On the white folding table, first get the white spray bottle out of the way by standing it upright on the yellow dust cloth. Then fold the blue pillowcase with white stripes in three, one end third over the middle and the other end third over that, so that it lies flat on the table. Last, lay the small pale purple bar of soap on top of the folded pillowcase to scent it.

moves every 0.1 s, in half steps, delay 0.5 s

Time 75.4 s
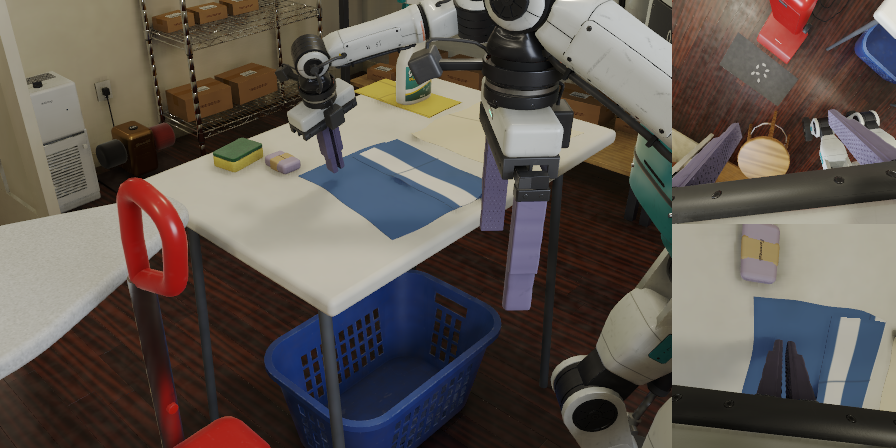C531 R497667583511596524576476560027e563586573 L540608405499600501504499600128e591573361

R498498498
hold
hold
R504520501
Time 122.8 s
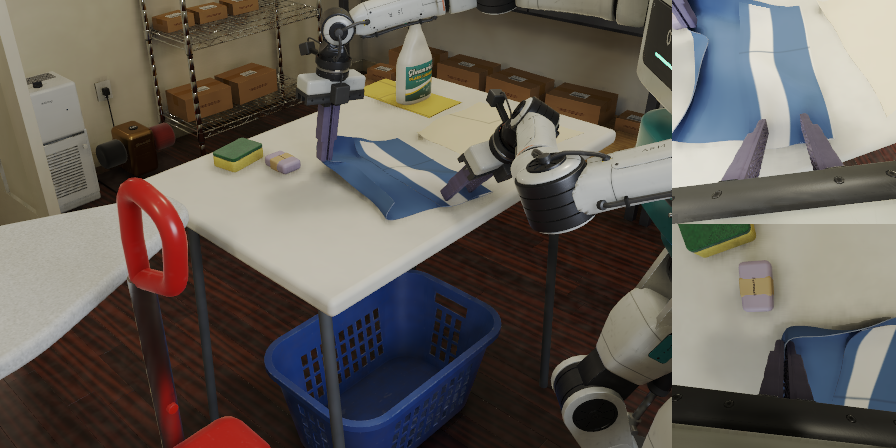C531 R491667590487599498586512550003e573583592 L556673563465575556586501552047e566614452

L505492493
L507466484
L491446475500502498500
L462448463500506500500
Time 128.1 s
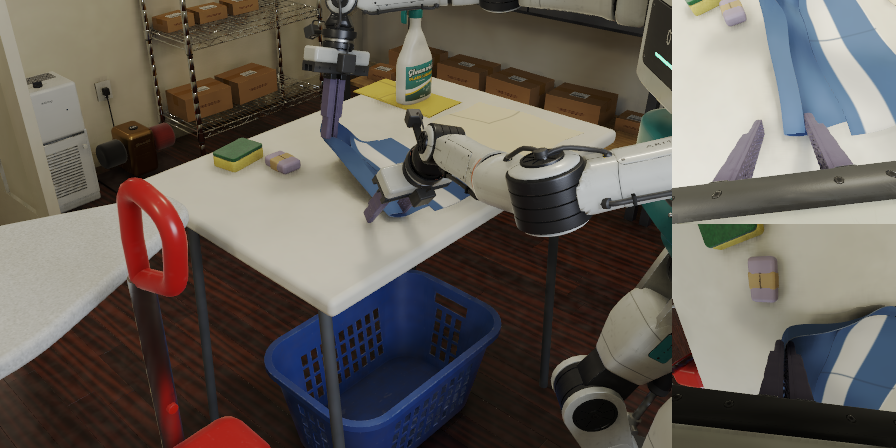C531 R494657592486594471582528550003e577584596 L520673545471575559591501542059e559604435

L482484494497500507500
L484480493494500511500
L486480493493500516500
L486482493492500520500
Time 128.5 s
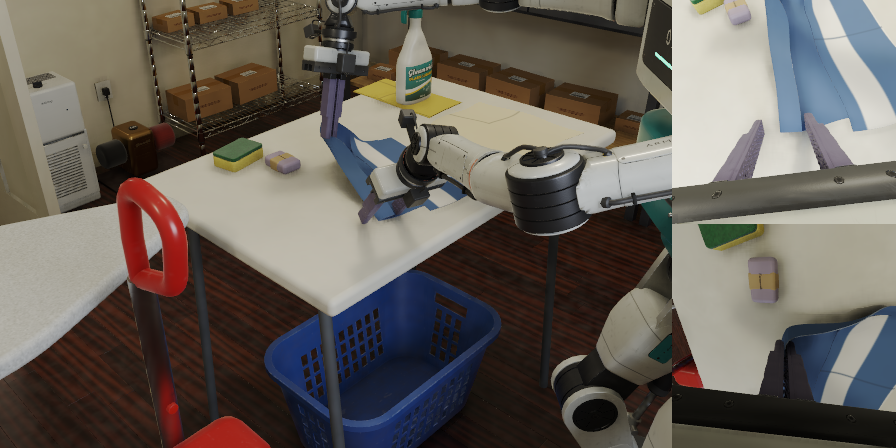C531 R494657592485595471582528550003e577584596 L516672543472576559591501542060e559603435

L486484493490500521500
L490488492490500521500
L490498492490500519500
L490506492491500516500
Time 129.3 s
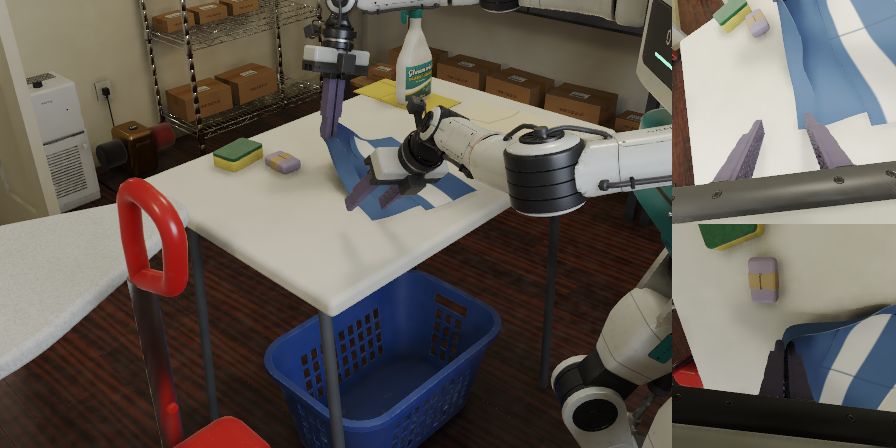C531 R494657592485595471582528550003e577584596 L510666540454573551587527540060e557598435

L498504498
hold
hold
hold
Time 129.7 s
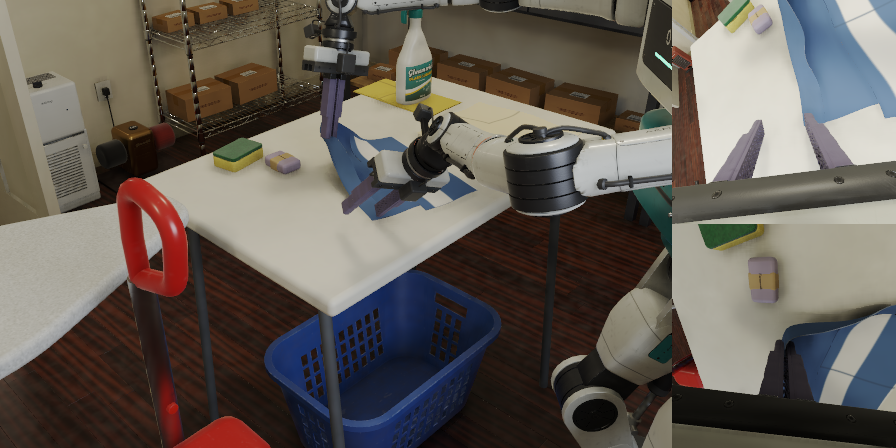C531 R494657592485595471582528550003e577584596 L509669539449571548585534539060e558599437

hold
hold
hold
L500498500
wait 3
L502476510511496494500
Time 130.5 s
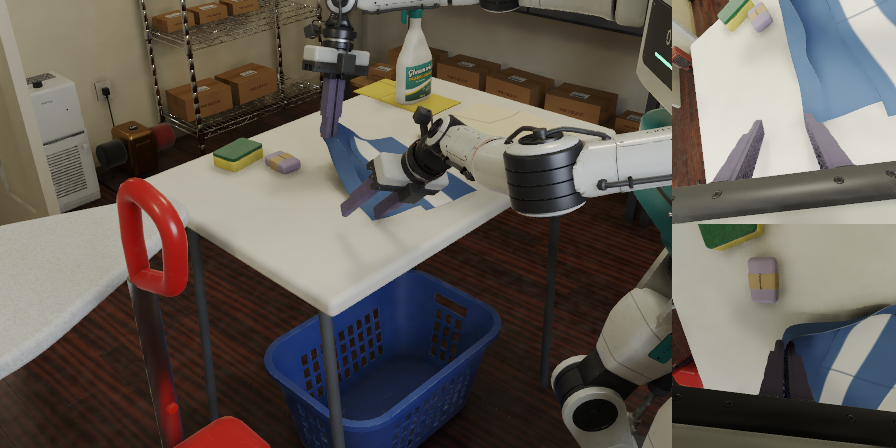C531 R494657592485595471582528550003e577584596 L508669539449571548585534539060e558599437

L507454523522492489500
L511460543528490486500
L516480564531490483500
L516502574531490483500
L513516573528490486500
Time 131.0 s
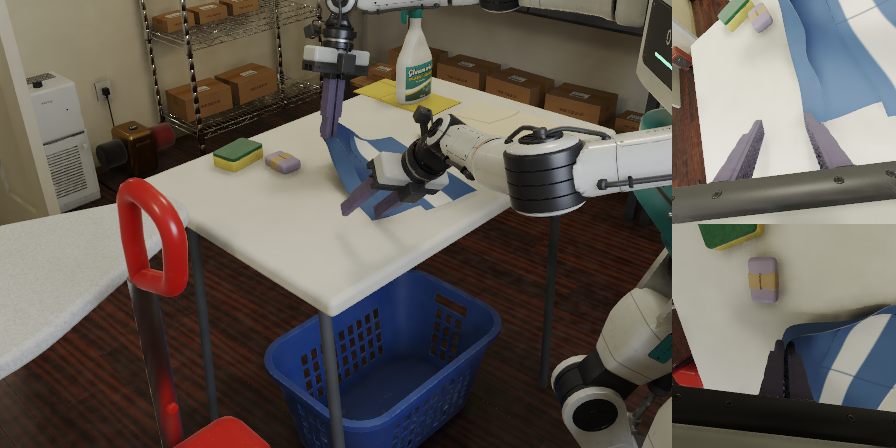C531 R494657592485595471582528550003e577584596 L509669539449571548585534540060e557599436

L502526559521494492500
L488530541511498496500
L479532527503498497500
L482530520502500498500
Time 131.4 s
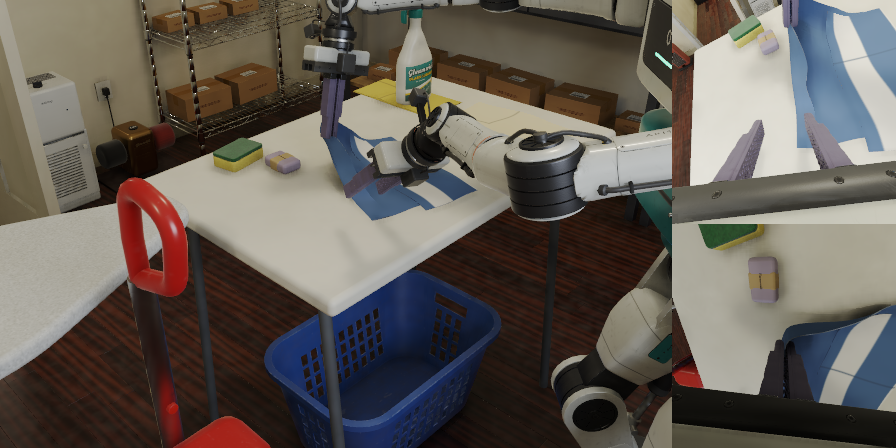C531 R494657592485595471582528550003e577584596 L511662550453565560585514552060e559603440

L490520512
hold
L500500500
hold
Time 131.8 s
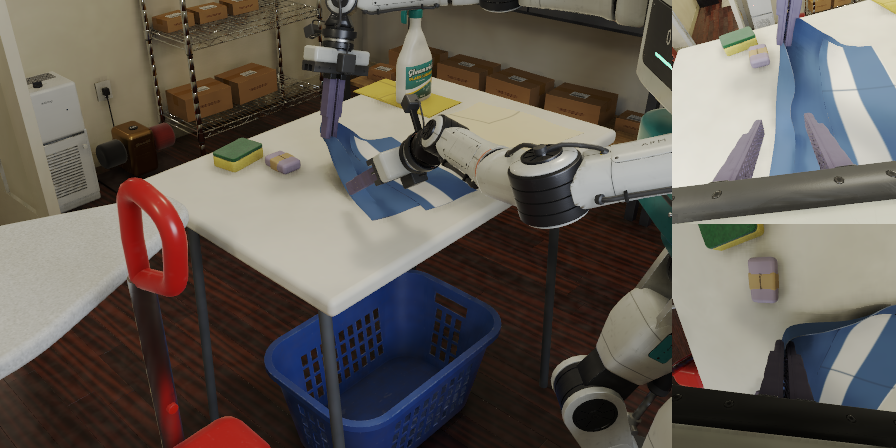C531 R494657592485595471582528550003e577584596 L510667562455561566583501556060e564609449

L498500498
L491502498498498502500
L483504497497498505500
L483500495496500509500
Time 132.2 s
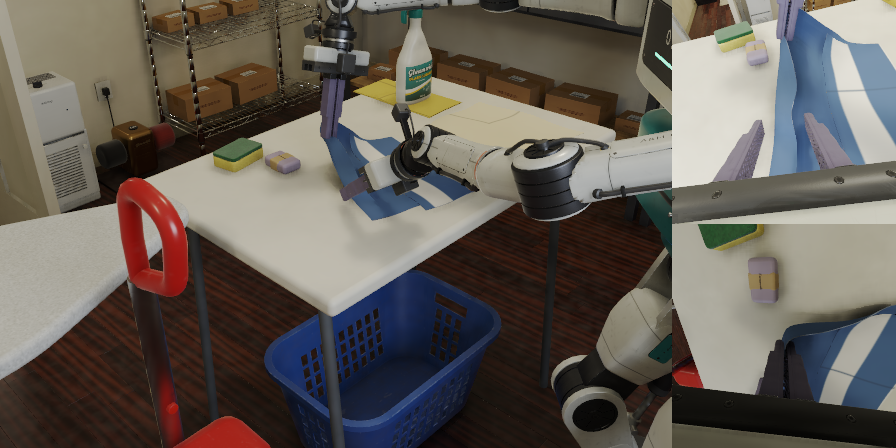C531 R494657592485595471582528550003e577584596 L509671564455561566583501556060e565609452

L481494490491500514500
L483488487487500517500
L483484487486500519500
L483484487486500521500
L485488487488500519500
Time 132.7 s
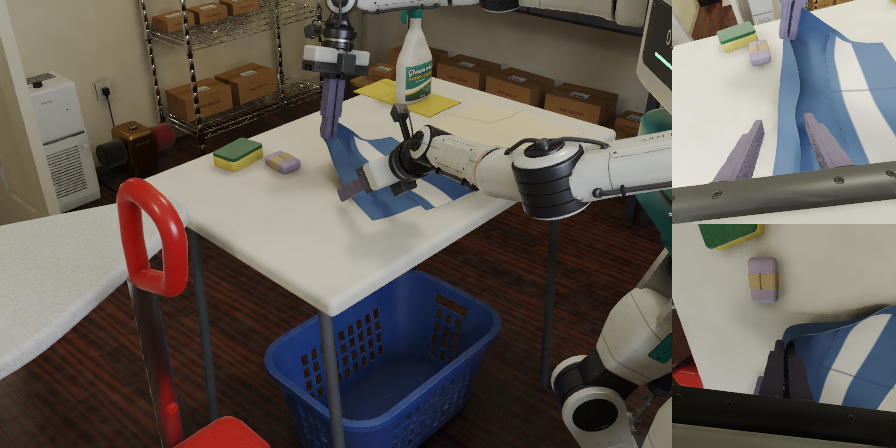C531 R494657592485595471582528550003e577584596 L506671563453560565583504556060e565609453

L489496486492500512500
L488506482
L490512482505500493500
L494514483511500483500
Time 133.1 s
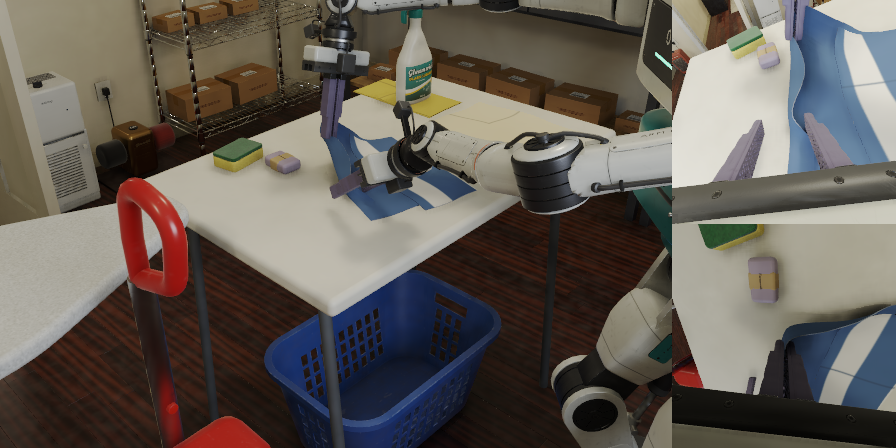C531 R494657592485595471582528550003e577584596 L502668561445559559581520555060e564607453

L497512486515500476500
L500512490515500476500
L499506494511500485500
hold
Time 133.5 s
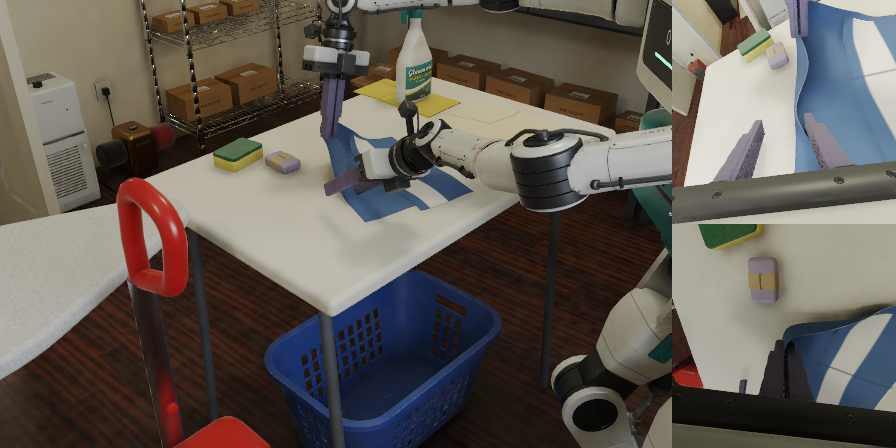C531 R494657592485595471582528550003e577584596 L500668557442558557580528554060e564607451

hold
hold
L501500506500500500497
L502500510
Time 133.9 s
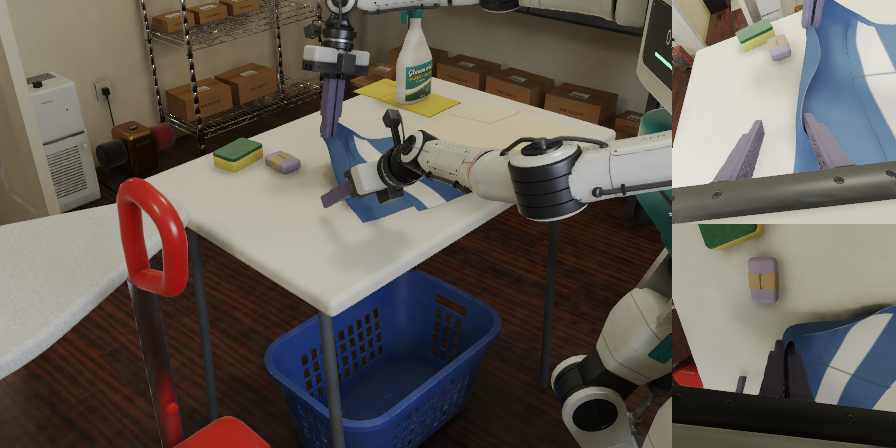C531 R494657592485595471582528550003e577584596 L499671555451560563582509556060e562607447

L504500511
L506500511
L506502511
L508502510502500498497
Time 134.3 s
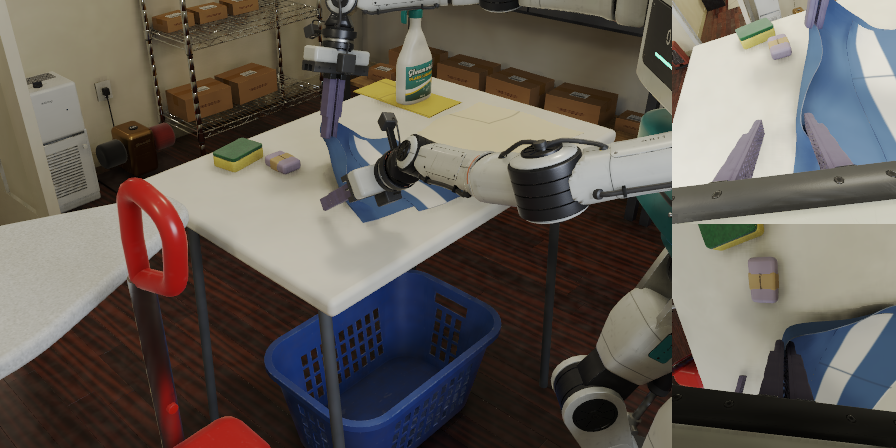C531 R494657592485595471582528550003e577584596 L499671554451560563582508556060e562607447

L508502507
L507500505502500498497
L505500505
L505500503500500500497
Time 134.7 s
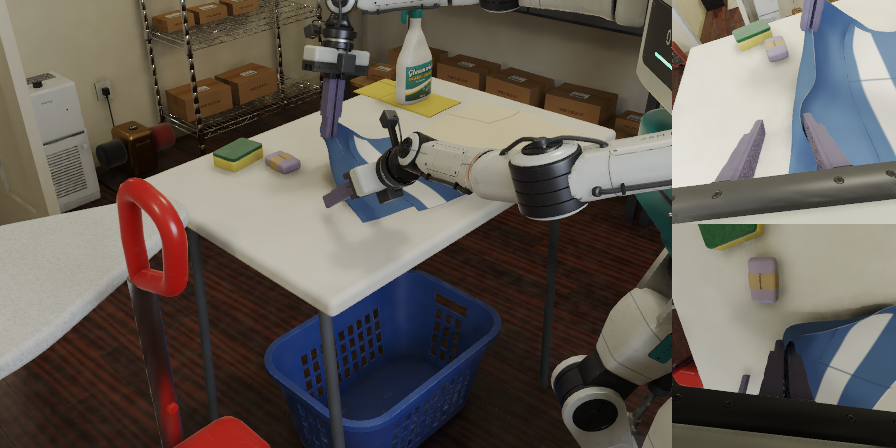C531 R494657592485595471582528550003e577584596 L500671557451560563583508556057e563608449

L504502501
L502502502500500500497
hold
L500500500500500500497
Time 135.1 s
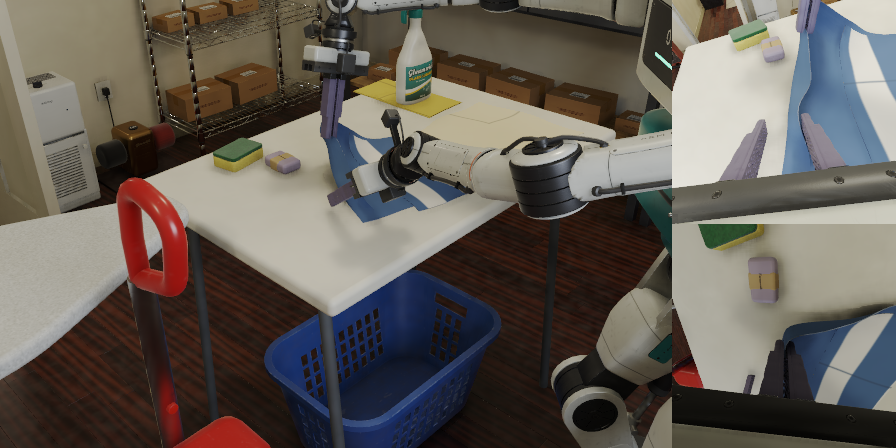C531 R494657592485595471582528550003e577584596 L502671558452560564583506556051e563608450

hold
L500500500500500500497
hold
L500500500500500500497
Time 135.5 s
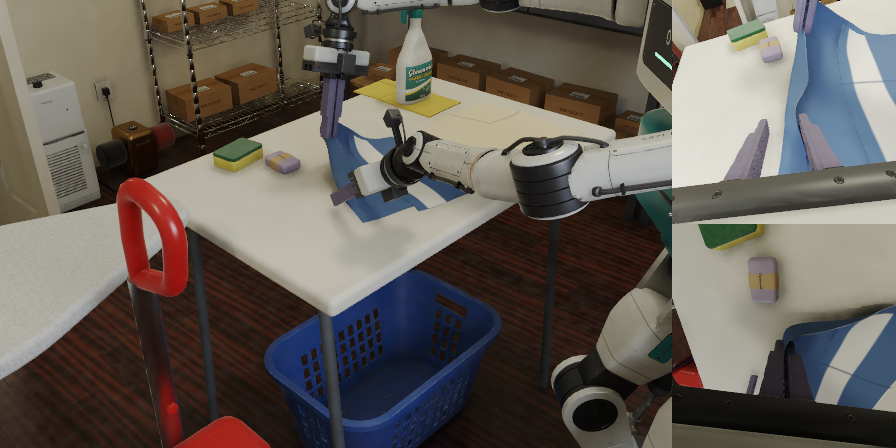C531 R494657592485595471582528550003e577584596 L502671559452560564583506556045e564608451

hold
L500500500500500500497
hold
L500500500500500500497
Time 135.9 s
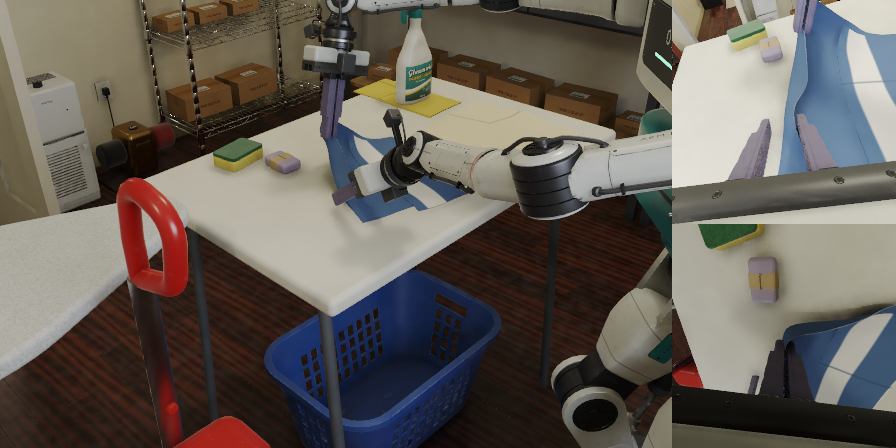C531 R494657592485595471582528550003e577584596 L502671559452560564583506556039e564608451

hold
L500500500500500500497
hold
L500500500500500500497
